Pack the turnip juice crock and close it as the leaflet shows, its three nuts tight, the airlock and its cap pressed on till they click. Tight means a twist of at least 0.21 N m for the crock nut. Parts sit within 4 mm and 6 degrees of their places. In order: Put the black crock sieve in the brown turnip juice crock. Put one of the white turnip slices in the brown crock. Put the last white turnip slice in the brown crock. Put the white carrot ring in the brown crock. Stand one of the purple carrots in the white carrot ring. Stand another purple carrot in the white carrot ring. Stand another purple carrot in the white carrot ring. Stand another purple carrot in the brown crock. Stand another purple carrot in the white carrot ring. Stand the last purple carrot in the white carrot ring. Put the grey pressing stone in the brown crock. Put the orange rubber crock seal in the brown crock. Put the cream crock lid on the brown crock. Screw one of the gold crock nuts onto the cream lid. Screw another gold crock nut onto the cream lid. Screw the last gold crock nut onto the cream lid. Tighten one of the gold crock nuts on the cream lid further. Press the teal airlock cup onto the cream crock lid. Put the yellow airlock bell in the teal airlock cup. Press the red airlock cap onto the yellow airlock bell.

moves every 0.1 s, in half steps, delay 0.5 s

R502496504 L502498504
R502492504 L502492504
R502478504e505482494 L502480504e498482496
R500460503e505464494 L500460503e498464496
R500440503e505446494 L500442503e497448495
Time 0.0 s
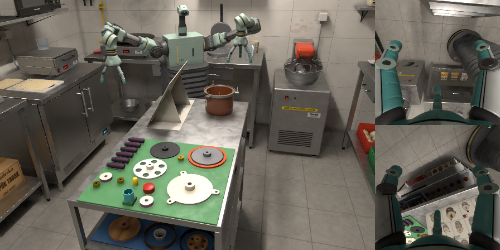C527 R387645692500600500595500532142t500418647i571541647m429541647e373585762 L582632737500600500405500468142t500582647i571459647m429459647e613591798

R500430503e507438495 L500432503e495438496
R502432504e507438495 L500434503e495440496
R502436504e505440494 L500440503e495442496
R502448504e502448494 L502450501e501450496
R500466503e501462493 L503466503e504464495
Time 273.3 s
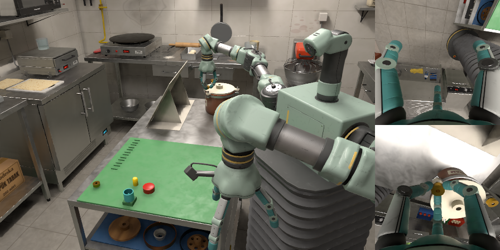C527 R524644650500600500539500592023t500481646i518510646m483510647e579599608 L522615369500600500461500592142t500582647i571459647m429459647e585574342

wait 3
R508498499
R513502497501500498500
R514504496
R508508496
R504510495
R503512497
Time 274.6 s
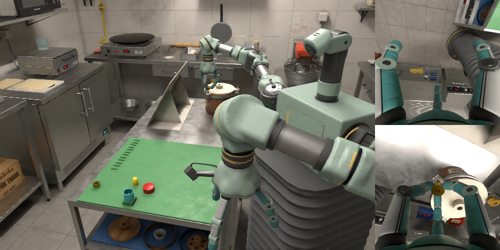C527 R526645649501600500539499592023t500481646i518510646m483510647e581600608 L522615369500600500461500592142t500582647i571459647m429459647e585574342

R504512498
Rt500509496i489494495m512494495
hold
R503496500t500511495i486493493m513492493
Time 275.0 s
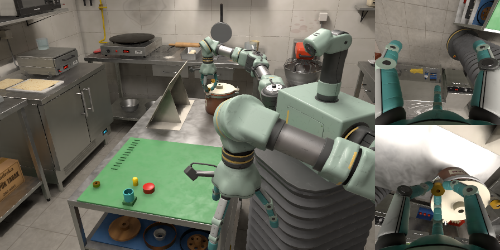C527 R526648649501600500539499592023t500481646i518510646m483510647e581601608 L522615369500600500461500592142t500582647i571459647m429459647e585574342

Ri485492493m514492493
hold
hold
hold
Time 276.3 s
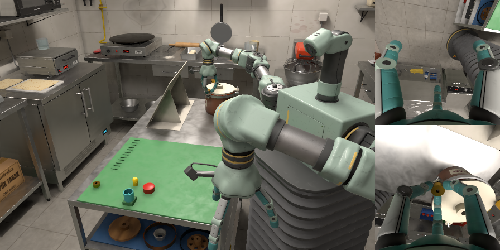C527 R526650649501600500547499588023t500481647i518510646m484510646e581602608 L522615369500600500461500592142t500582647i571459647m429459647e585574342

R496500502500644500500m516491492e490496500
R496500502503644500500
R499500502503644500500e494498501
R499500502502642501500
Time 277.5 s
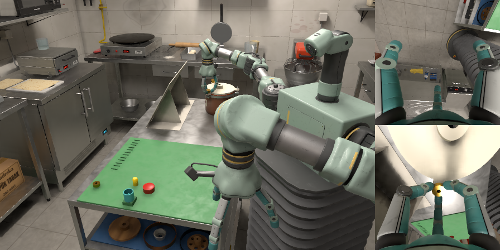C527 R525650650501600500535500406023t500483645i519511646m484512646e579605608 L522615369500600500461500592142t500582647i571459647m429459647e585574342

R503500503502644501500e503496500
R502500501502644501500
R503500503500644500500e497496500
R504500501500644500500
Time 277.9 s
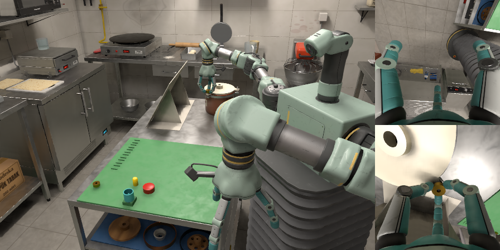C527 R525650650501600500457500410023t500482646i519510646m485511646e579605608 L522615369500600500461500592142t500582647i571459647m429459647e585574342

R503500500500644500500t500512494i481494491m513491493e501502498
R503500500503642500500
R503498500503642500500
R503498500502636501500
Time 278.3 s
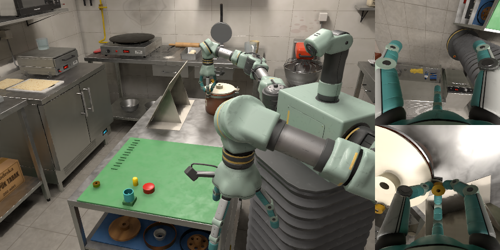C527 R526650650501600500405501469023t500482646i519510646m485510646e580605608 L522615369500600500461500592142t500582647i571459647m429459647e585574342

R503498500502600501500
hold
hold
hold
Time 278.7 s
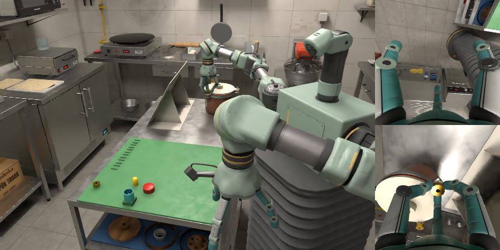C527 R526650650501600500412501547023t500481646i518510646m484509646e580605608 L522615369500600500461500592142t500582647i571459647m429459647e585574342

hold
hold
R502498501500496500500t500507497i491496496m508496496
R502498501500482500500t500499500i499500500m501500500
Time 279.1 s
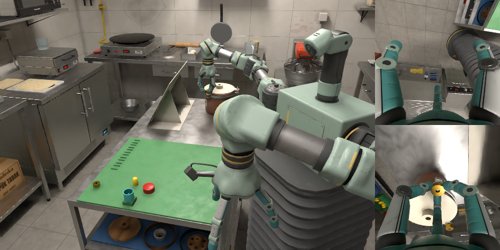C527 R526650650501600500447500585023t500481646i518510646m484509646e580607608 L522615369500600500461500592142t500582647i571459647m429459647e585574342

R503498503500442500500t500498500i501501500m499501500
R503498503500400503500t500498500i502501500m498502500
R504498501500368503500t500497500i504502500m497502500
R503498500499356502500t500493500i508504500m492505500e505478497
R503496497500350500500t500493500i509504500
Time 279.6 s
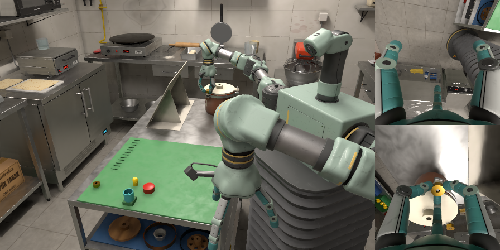C527 R526650650501600500447500585024t500480646i518510646m483509646e580607608 L522615369500600500461500592142t500582647i571459647m429459647e585574342

R501496496500350500500i505503501
R503496497500350500500i501500501e498480499
R501496498500350500500
R503498500500350500500
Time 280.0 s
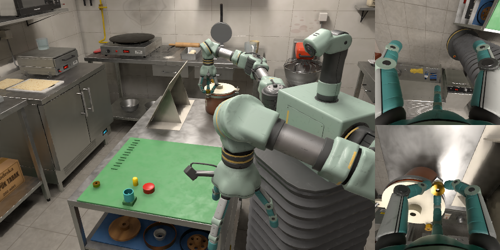C527 R526651650500600500411500545031t500476647i521513646m480511647e581604608 L522615369500600500461500592142t500582647i571459647m429459647e585574342

R503498500500348500500
R503498500500348500500e498482496
R501496498500348500500
R501496498500350500500
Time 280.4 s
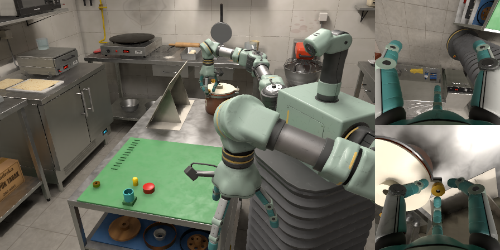C527 R526650650500600500407500463044t500470647i527515647m474514647e582600608 L522615369500600500461500592142t500582647i571459647m429459647e585574342

R501496498500350500500
R504496498500350500500e497484497
R504496498499350502500
R504498498499350502500
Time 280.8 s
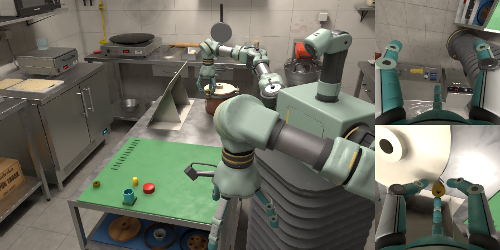C527 R526651650500600500468500405044t500470647i526515647m474515647e582597607 L522615369500600500461500592142t500582647i571459647m429459647e585574342

R503498500500350500500e498490496
R503498500502348501500
R503496497502348501500
R504496498500348500500e497490497
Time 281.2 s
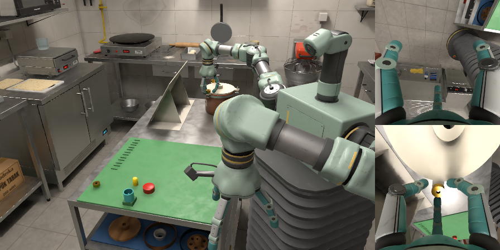C527 R525651650500600500550500413044t500470647i526515647m474515647e581593607 L522615369500600500461500592142t500582647i571459647m429459647e585574342

R504496498500350500500
R501496498500350500500
R501496498500350500500
R503496500500350500500e494492498
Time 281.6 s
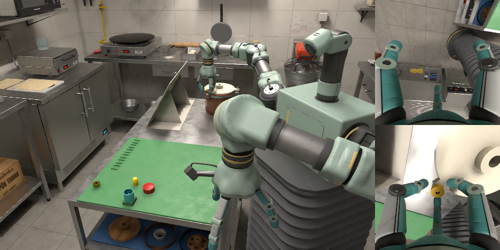C527 R525651650500600500598500481044t500470647i526515647m474515647e581591606 L522615369500600500461500592142t500582647i571459647m429459647e585574342

R504498498500356500500t500504500i496498500m504498500
R504498498500390500500t500512500i489494500m510494500
R503498500500432500500t500512500i489494500m510494500
R503496500500468500500t500511500i489494500m510494500
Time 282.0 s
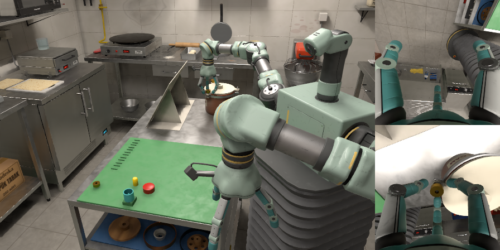C527 R525651650500600500579500561044t500470647i526515647m474515647e581589606 L522615369500600500461500592142t500582647i571459647m429459647e585574342

Rt500502498i497499498m503499498
R503498500t500507495i493495494m508496494
Rt500512493i487491490m514492490
hold
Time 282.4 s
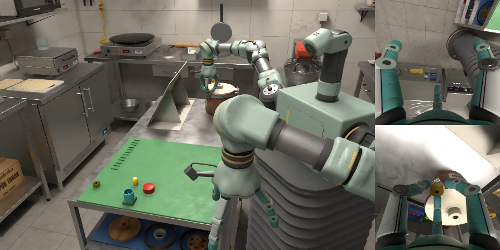C527 R526651650500600500517500599030t500477647i520512647m480511647e581588605 L522615369500600500461500592142t500582647i571459647m429459647e585574342

Ri488493493m513493493
R504494498502524501500
R504494498500566500500
R503494500500606500500e500510500
